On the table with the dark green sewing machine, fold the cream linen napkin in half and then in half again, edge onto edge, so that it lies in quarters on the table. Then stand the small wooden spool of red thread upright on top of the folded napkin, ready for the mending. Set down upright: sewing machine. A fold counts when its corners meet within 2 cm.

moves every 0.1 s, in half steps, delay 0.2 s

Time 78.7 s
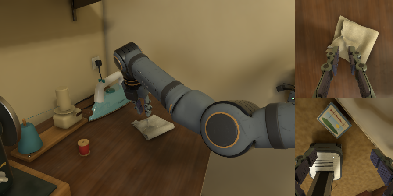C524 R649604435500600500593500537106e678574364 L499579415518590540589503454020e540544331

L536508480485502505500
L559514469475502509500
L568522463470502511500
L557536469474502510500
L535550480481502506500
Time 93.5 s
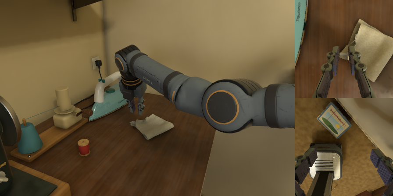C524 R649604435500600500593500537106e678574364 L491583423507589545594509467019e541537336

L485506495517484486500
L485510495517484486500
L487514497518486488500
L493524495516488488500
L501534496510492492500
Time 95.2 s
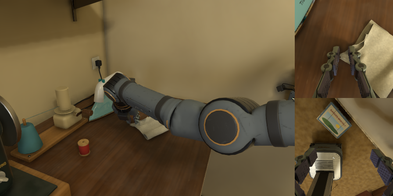C524 R649604435500600500593500537106e677574364 L488593423512579561598500482019e539543330

L501492487
L501500487
L502506491
L503510495
L503506497
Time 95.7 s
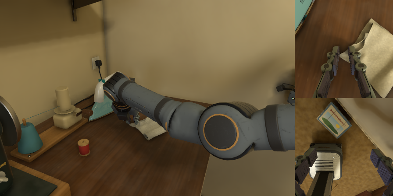C524 R649604435500600500593500537106e678574364 L488593421511579560598500482019e538544329

hold
hold
L503506497500500500490
L503506497500500500490
L503506497500500502490
L503506497498500502491
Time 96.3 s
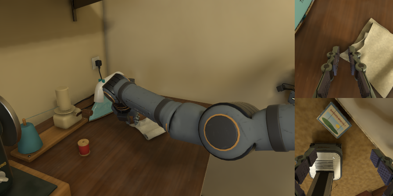C524 R649604435500600500593500537106e677574364 L488593421512578561598499482018e538544329

L502506498498500502495
hold
hold
hold
L502504498
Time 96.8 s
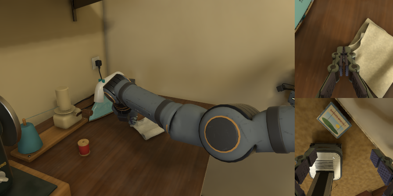C524 R649604435500600500593500537106e677574364 L488594421511579561598500482001e539545328

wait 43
L502498498
L502494498
L502492498
hold
hold
hold
hold
L503496497500500500513
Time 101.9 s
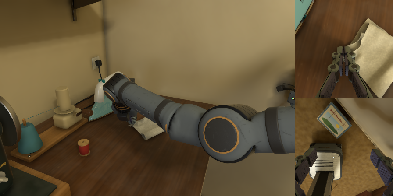C524 R649604435500600500593500537106e678574364 L488593421511579560598500482001e539545328

hold
hold
hold
hold
L502486500
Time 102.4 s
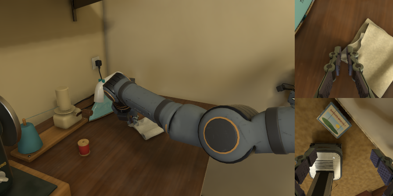C524 R649604435500600500593500537106e678574364 L488593421511579560598500482014e539545328

L500470500
L501454496497498503500
L504446489493498504500
L508450482489496506500
L510458479487496507500
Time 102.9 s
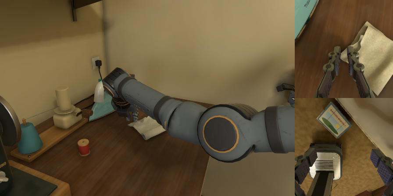C524 R649604435500600500593500537106e678574364 L488588421510580559598501483014e538545328

L509472484489496506500
hold
hold
hold
hold
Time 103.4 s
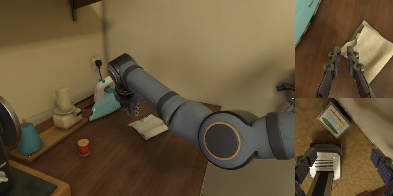C524 R649604435500600500593500537106e678574364 L489583418506584554599503485014e538547326

hold
L504498499498488498526
L502498502497474497500
L501498504495456495500
L501498504492442493500
L501500504490432494500
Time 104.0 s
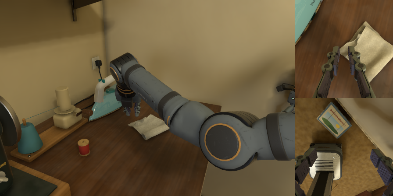C524 R649604435500600500593500537106e678574364 L488583419501585553600501496029e539548326

L499500504490428494500
L499498504490426494500
L499498504490426494500
L501498504490424494500
L499498504489424494500
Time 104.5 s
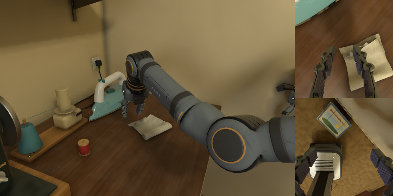C524 R649604435500600500593500537106e677574364 L488583420481588543590498543040e544551330

L501500504490426494500
L501498504490430494500
L502498502493442495500
L502496500493454495500
L502496498495472497500
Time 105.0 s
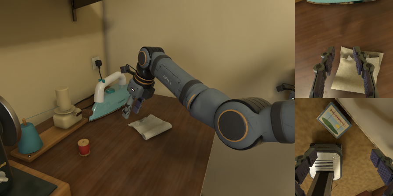C524 R649604435500600500593500537106e677574364 L487584421469592524558499582040e549544340

hold
hold
hold
hold
L489496480500502500522
L477494460500502498500
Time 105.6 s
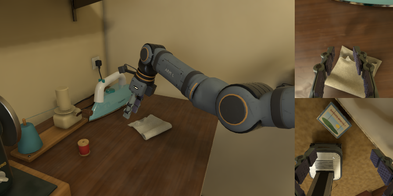C524 R649604435500600500593500537106e678574364 L487583421468593518547500588040e550540343

L457490434497504497500
L442488414497506495500
L433486400497508495500
L429486393497508495500
L429484391496508493500
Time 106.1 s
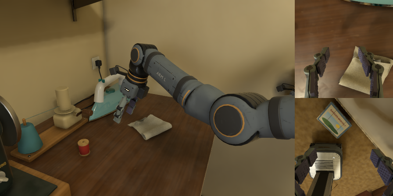C524 R649604435500600500593500537106e678574364 L479582409470594517550500587062e544544335

L427484391494508493500
L430484395494508493500
L433484400495506495500
L447486415497506495500
L459490433
